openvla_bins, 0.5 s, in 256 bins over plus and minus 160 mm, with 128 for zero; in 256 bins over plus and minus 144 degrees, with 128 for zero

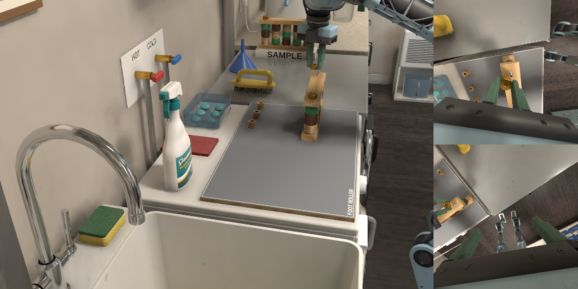R 483 -448 1480, 3 88 48, 60 -40 69, 110. L 303 -249 1436, 3 88 48, 78 28 -56, 24. Base. Camera 1509, -3 -88 -48

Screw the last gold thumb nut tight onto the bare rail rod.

128 128 128 128 128 128 255 138 132 133 128 118 122 43 128 128 128
